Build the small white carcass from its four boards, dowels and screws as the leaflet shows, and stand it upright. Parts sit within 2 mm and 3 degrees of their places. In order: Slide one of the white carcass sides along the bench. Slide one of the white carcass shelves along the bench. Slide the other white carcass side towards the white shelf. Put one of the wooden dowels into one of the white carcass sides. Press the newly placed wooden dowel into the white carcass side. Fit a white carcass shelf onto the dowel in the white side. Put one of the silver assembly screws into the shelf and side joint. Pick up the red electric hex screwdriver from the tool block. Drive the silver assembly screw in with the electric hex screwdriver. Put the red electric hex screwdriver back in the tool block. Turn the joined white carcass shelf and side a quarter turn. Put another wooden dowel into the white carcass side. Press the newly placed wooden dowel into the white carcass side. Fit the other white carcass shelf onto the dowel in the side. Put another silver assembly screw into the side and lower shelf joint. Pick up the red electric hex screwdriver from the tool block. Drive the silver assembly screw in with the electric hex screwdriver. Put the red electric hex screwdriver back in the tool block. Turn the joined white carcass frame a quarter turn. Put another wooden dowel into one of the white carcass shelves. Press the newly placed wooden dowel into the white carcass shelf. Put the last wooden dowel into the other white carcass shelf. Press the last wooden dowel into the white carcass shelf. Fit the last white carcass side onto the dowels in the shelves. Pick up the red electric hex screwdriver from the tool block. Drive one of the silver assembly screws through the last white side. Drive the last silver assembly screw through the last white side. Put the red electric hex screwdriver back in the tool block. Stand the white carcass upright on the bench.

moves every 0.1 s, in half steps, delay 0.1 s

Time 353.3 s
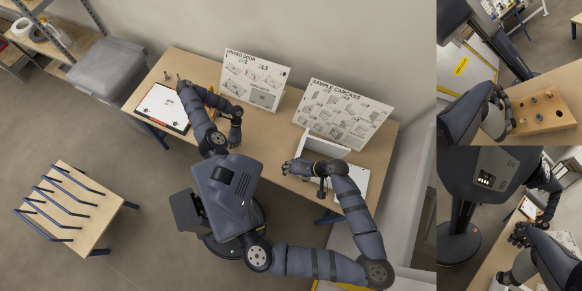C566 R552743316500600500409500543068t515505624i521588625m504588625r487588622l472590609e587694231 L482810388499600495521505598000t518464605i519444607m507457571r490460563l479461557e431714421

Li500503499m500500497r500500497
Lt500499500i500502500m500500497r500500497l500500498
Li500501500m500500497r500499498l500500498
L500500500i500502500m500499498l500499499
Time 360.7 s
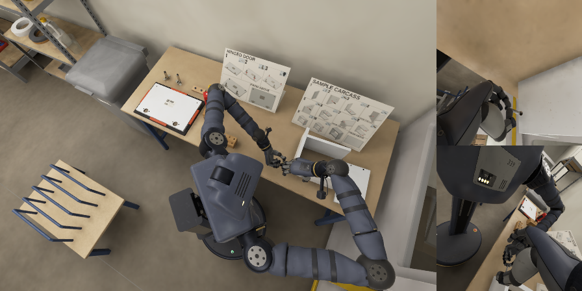C566 R552743316500600500409500543068t515505624i521588625m504588625r487588622l472590609e587694231 L554795348583506445526408530000t518463606i519446608m507456567r490458560l479459554e467732426

hold
hold
hold
L502500500500502500500
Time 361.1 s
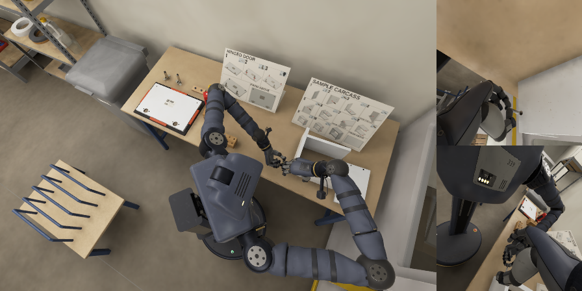C566 R552743316500600500409500543068t515505624i521588625m504588625r487588622l472590609e587694231 L554795348583505445526408530000t518463606i519446608m507456567r490458560l479459554e467732426

L502500498
L505500497
L505500497
L507500497
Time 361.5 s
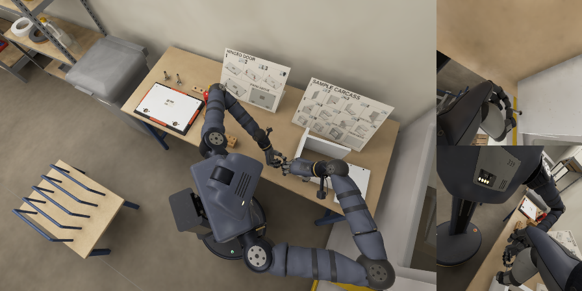C566 R552743316500600500409500543068t515505624i521588625m504588625r487588622l472590609e587694231 L555795348583505444526408530000t518463606i519446608m507456567r490458560l479459554e468732426

L507500495
L507500495
L507500495
L507500495
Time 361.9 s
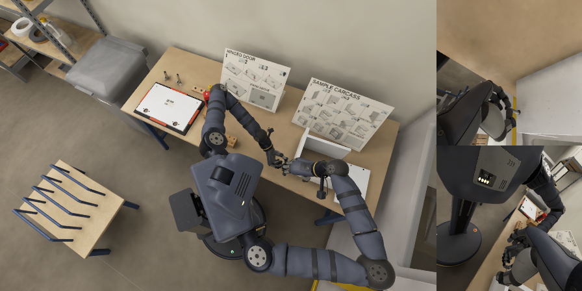C566 R552743316500600500409500543068t515505624i521588625m504588625r487588622l472590609e587694231 L556795347583505444526408530000t518463606i519446608m507456567r490458560l479459554e470733426

L509498496
L509498496
L509500496
L507500497
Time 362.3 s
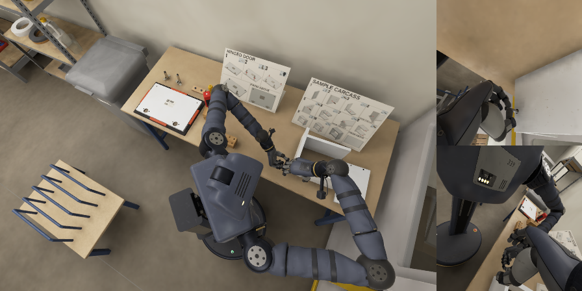C566 R552743316500600500409500543068t515505624i521588625m504588625r487588622l472590609e587694231 L558795346583505444526408530000t518463606i519446608m507456567r490458560l479459554e471733426

L505500497
L502500498
hold
hold
Lt500499500i500501499m500500501l500500501
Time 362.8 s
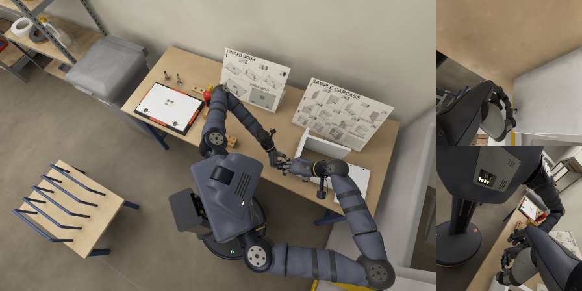C566 R552743316500600500409500543068t515505624i521588625m504588625r487588622l472590609e587694231 L559795346583505444526408530000t518463606i519446608m507456567r490458560l479459554e472734426

Ll500500501
Lt500501500i500499500m500500499l500500499
Lt500502500i500498500m500500499l500500499
Lt500504501i500496500
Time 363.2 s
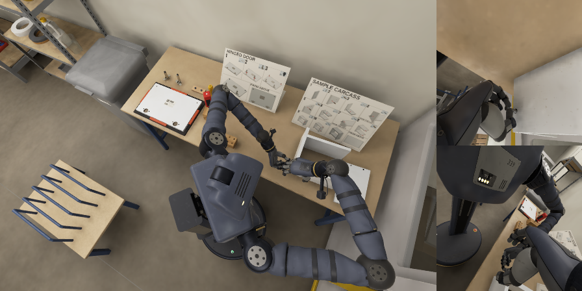C566 R552743316500600500409500543068t515505624i521588625m504588625r487588622l472590609e587694231 L559795346583505444526408530000t518464606i519445608m507456567r490459560l478459554e472734426

Lt500505500i499496500
Lt500508501i499491500m500500504r500500502l501501502
Lt500505501i499492500m499501505r500500503l501501504
Lt500503500m499500505l500501504
